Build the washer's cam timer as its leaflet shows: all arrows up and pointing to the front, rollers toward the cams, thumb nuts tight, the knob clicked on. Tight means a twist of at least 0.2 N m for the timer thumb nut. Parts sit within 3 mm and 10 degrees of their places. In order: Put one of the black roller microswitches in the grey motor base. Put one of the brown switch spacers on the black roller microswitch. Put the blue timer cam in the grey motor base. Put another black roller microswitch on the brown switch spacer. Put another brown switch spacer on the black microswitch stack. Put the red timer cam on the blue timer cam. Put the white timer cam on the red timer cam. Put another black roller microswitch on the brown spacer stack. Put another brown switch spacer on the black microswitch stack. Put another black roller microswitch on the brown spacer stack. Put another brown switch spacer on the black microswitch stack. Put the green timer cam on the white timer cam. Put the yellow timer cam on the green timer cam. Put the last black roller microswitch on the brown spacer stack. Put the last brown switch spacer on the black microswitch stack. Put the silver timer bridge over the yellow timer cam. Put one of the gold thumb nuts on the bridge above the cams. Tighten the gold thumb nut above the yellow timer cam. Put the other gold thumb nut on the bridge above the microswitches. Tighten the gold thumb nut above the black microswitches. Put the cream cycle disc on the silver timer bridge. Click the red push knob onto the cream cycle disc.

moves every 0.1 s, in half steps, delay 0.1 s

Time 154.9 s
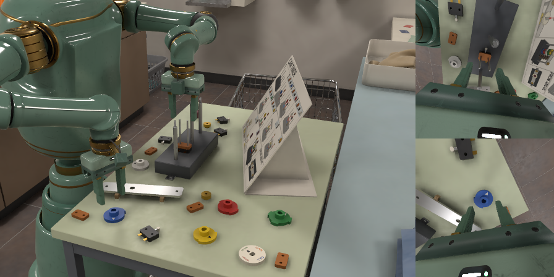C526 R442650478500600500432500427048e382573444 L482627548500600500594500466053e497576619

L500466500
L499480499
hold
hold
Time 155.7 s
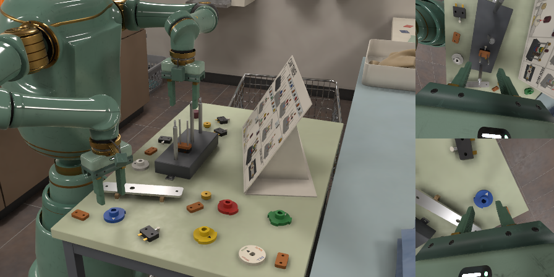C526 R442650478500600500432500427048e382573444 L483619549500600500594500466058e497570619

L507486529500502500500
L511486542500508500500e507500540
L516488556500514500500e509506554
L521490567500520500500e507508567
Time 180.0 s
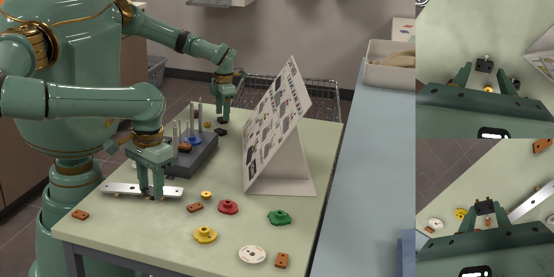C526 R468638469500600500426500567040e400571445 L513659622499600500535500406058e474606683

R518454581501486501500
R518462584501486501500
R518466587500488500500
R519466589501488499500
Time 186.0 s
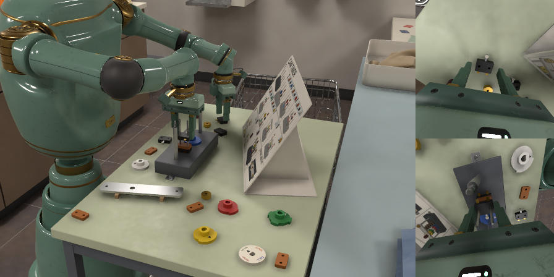C526 R482643547500600500406500535040e453576482 L513659622499600500535500406058e474606683

R500512500
R500512500
R500510500
R499508501
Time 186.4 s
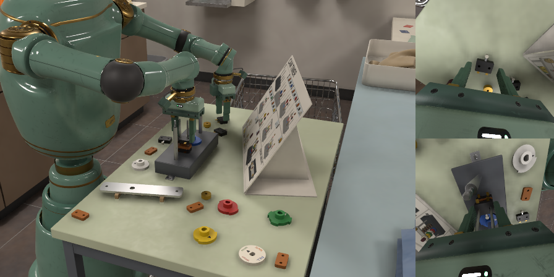C526 R482646547500600500406500535040e453578482 L513659622499600500535500406058e474606683

R499508501
R500506500
R500504500
hold
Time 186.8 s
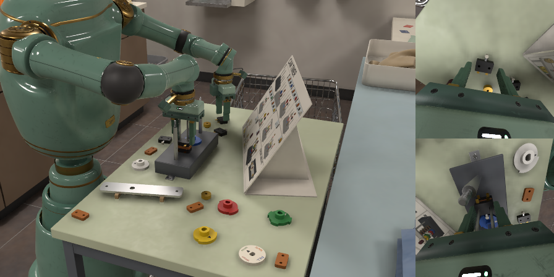C526 R482648547500600500406500535040e453579482 L513659622499600500535500406058e474606683

hold
R497500500500500500514
R497500500500500500513
R500500500
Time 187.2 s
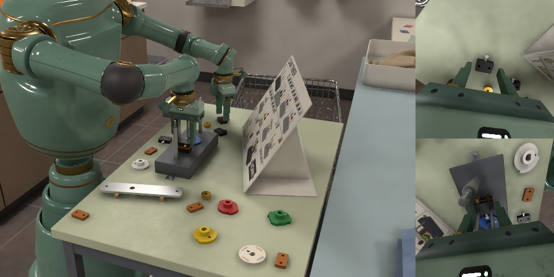C526 R482648547500600500406500535054e453579482 L513659622499600500535500406058e474606683

hold
R499498501
R497486500
R499472499
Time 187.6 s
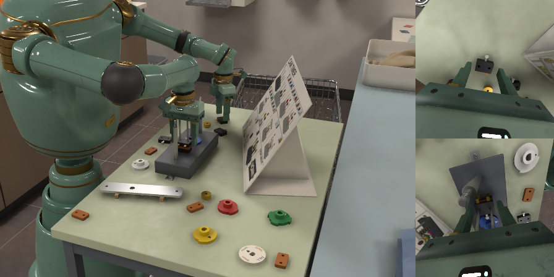C526 R482648547500600500406500535053e453579482 L513659622499600500535500406058e474606683

R500454500
R500440503
R499432501
R497430500
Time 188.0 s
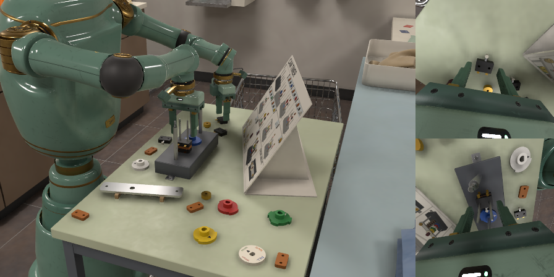C526 R482639547500600500406500535053e453573482 L513659622499600500535500406058e474606683

R497430500
R499436499
R500452500
R500468500
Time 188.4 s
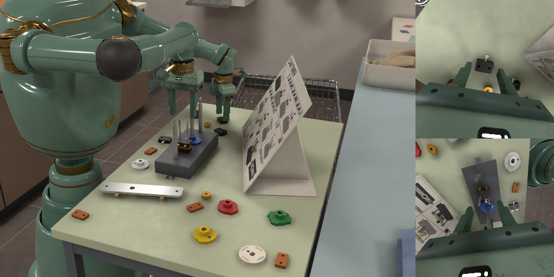C526 R482624547500600500406500535053e452564481 L513659622499600500535500406058e474606683

R500484500
R500494500
hold
hold
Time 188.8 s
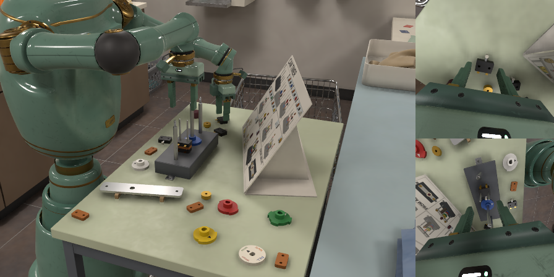C526 R482620547500600500406500535053e452561481 L513659622499600500535500406058e474606683

R496498496500500500505
R493498487
R488496475
R480494464500502500500
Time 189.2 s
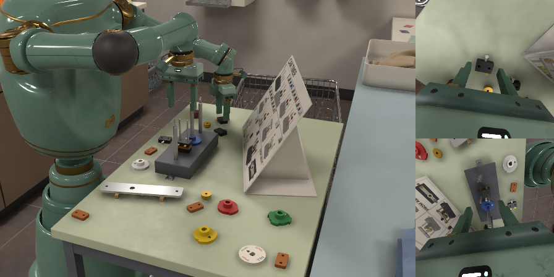C526 R481620545500600500406500535058e451561480 L513659622499600500535500406058e474606683

R474492451
R468494442500502500500
R460498430500504500500
R457502423499504501500
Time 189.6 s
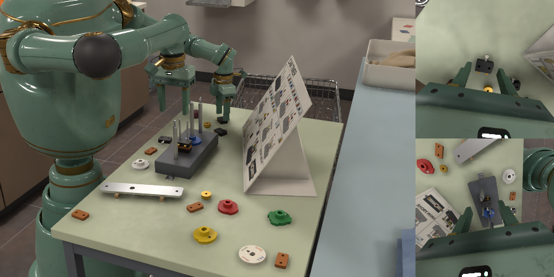C526 R476618534501600501407501537058e444560471 L513659622499600500535500406058e474606683

R452506419499504501500
R451512417500504500500
R450518419500504500500
R451524420499506501500
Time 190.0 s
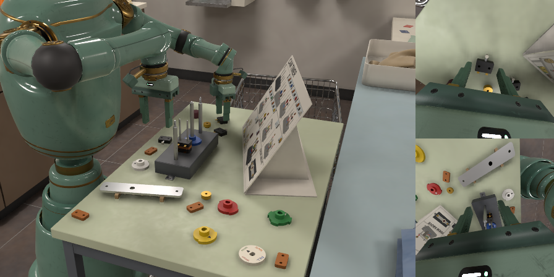C526 R465621517501600501408501540058e428562457 L513659622499600500535500406058e474606683

R451528423
R449532424499504501500
R449534424499504501500
R448534426499506501500
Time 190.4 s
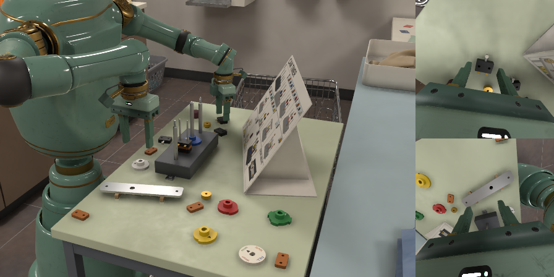C526 R455627500501600501410501543058e408566447 L513659622499600500535500406058e474606683

R445536428
R443540433500504500500
R440548441500504500500
R438554451499504501500
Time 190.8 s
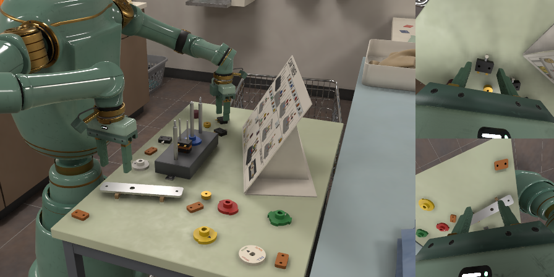C526 R443636485501600501411500546058e386571444 L513659622499600500535500406058e474606683

R438558465499504501500
R437560479
R441558489
R451554494
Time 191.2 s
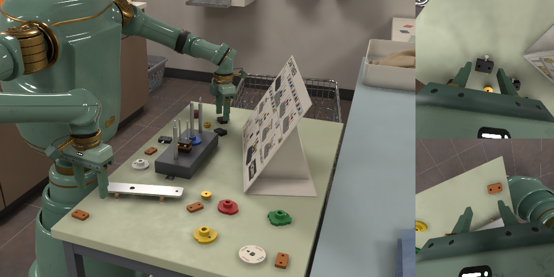C526 R430649478500600501412500548058e369574446 L513659622499600500535500406058e474606683

R465546500
R476536503
R486524505
R491514505
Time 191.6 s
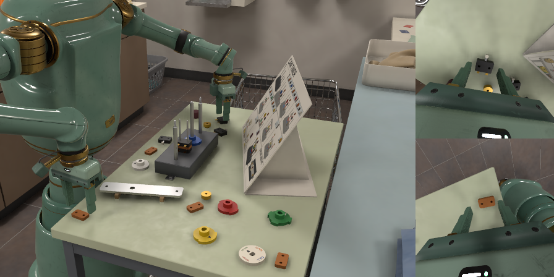C526 R423658478500600500412500548058e363575447 L513659622499600500535500406058e474606683

R496508504
R499502501
hold
hold
hold
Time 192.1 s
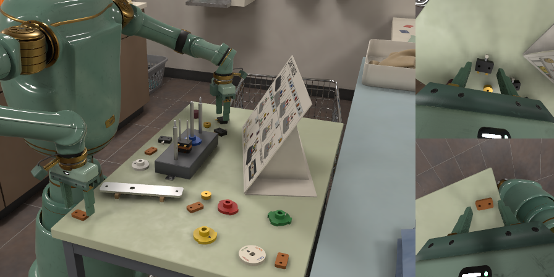C526 R422659479500600500412500548058e363575447 L513659622499600500535500406058e474606683

R499504499500502500500
R499508499
R499510499
R499508499
R499508499
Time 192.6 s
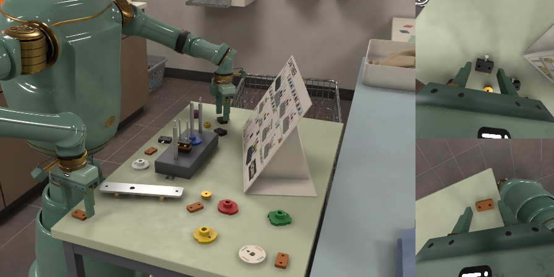C526 R422661479500600500413500548058e364575447 L513659622499600500535500406058e474606683

R499508499
R500506500
R500504500
R500504500
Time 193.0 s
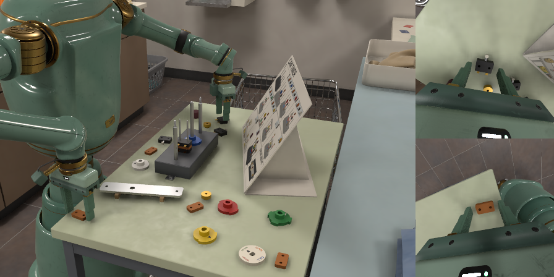C526 R422663478500600500413500548058e365575447 L513659622499600500535500406058e474606683

hold
hold
hold
R499500501500500500471
hold
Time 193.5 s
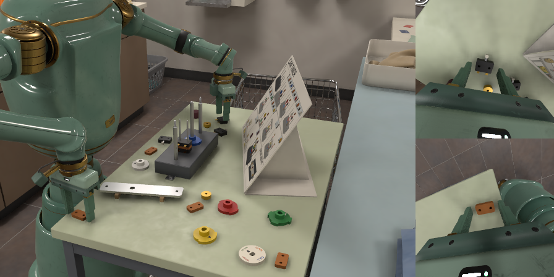C526 R422663478500600501412500548058e365575447 L513659622499600500535500406058e474606683

hold
R500498500
hold
hold
hold
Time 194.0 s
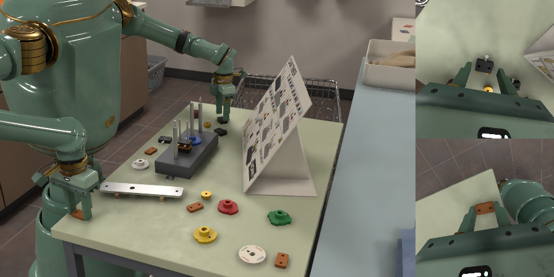C526 R422663478500600501412500548040e365575447 L513659622499600500535500406058e474606683

R500496500
R500490500
R503478500
R506468500
R517460501
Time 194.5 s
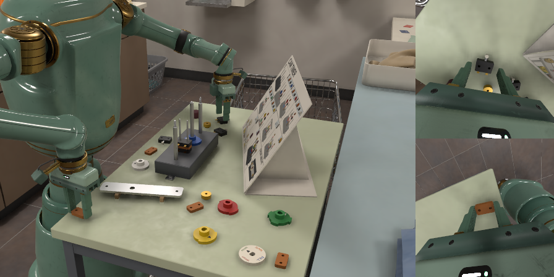C526 R422661478500600501412500548040e364575447 L513659622499600500535500406058e474606683

R527454503
R538446503
R547440503
R555434509500498500500
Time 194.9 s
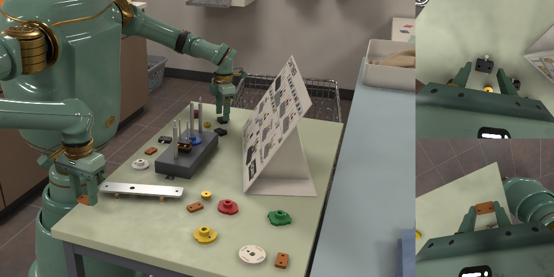C526 R427651479500600500413500548040e366574447 L513659622499600500535500406058e474606683

R559434519500496500500
R560440532500496500500
R559444544500496500500e588478492
R557452553500496500500
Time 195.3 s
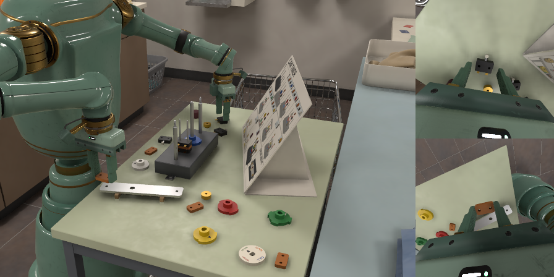C526 R440637483500600500412500547040e379573444 L513659622499600500535500406058e474606683

R555458560500496500500
R551464570500496500500
R549466574501496499500
R548468576501496499500
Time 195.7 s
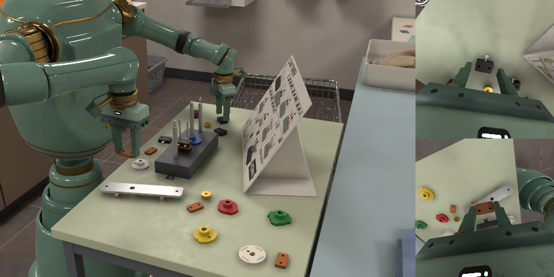C526 R452628495500600500410500544040e400567445 L513659622499600500535500406058e475607683

R546472574501496499500
R546472574501494499500
R546472577
R548476578501496499500
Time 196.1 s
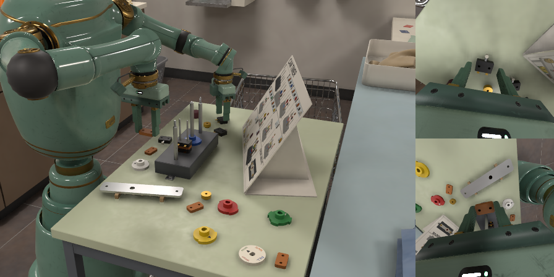C526 R463621512500600500409500541040e421563452 L513659622499600500535500406058e475607683

R548482578500496500500
R545490578501496499500
R543496577501496499500
R539504575501496499500
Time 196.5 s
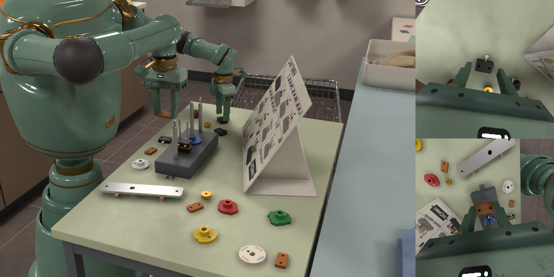C526 R473617529500600500408500538040e439561465 L513659622499600500535500406058e475607683

R532510571501496499500
R527518559
R522526545
R513534523
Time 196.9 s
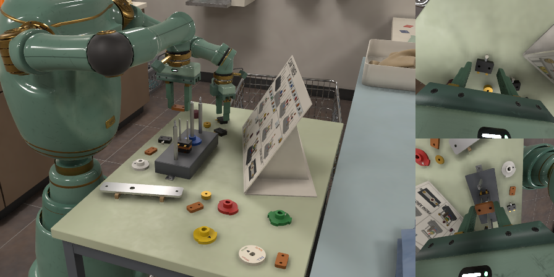C526 R480619544499600500407499536040e450561478 L513659622499600500535500406058e475607683

R505534509
R500524500
R499514499
hold
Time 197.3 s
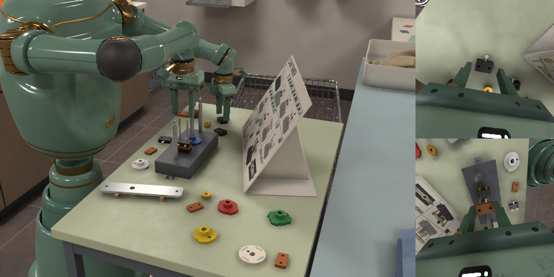C526 R482626547500600501407500536040e453566481 L513659622499600500535500406058e475607683

R500502500
hold
hold
R499498499
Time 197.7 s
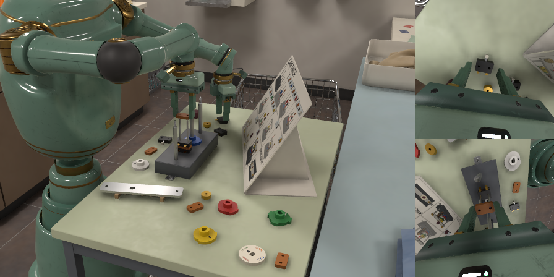C526 R482627547500600501407500536040e453566481 L513659622499600500535500406058e475607683

R497500497
R497502497
R499504499
R500504500
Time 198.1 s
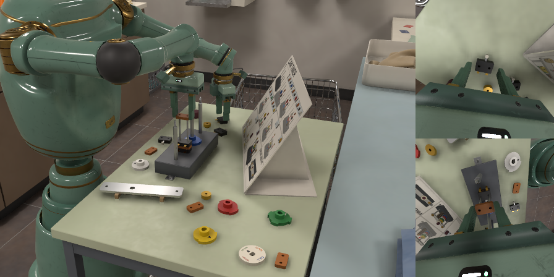C526 R482627547500600501407500536040e453566481 L513659622499600500535500406058e475607683

R499504499
R497506500
R497506500
R499506499
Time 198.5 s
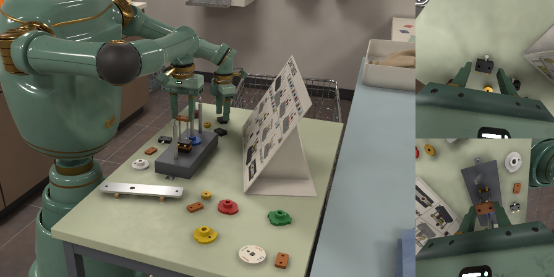C526 R482629547500600501407500536040e453567481 L513659622499600500535500406058e475607683

R499508499
R499510499
R499510499
R500510500
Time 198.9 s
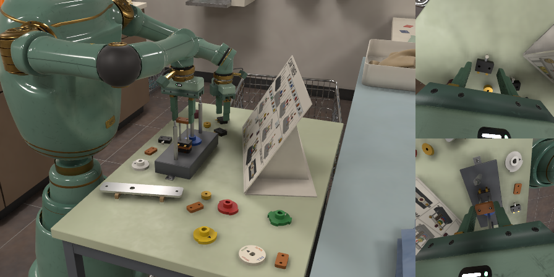C526 R482630547500600501407500536040e453568480 L513659622499600500535500406058e475607683

R499510499
R499510499
R499510499
R499510499
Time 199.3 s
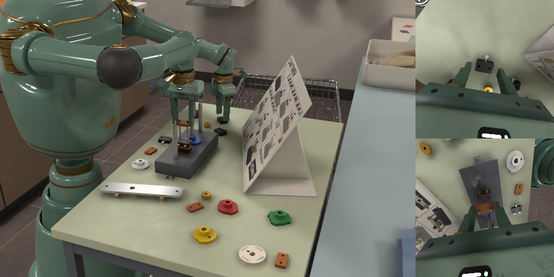C526 R482633547500600501407500536040e453569480 L513659622499600500535500406058e475607683

R499510499
R499510499
R499510499
R499512499
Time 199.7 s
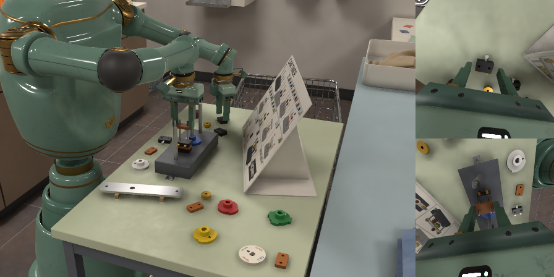C526 R482635547500600501407500536040e453571481 L513659622499600500535500406058e475607683

R499512499
R499510499
R499510499
R499510499
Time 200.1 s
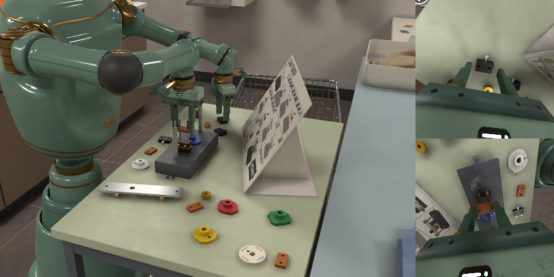C526 R482637547500600501407500536040e453572481 L513659622499600500535500406058e475607683

R499510499
R500510497
R500510500
R499498499
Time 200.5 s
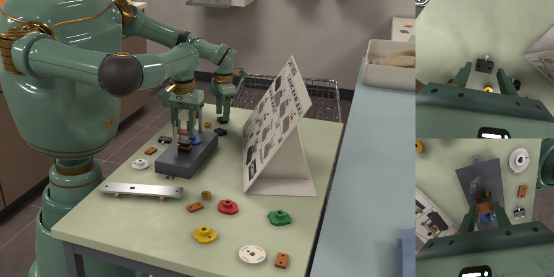C526 R482640547500600501407500536040e453574481 L513659622499600500535500406058e475607683

hold
hold
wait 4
R499502499
R499506499
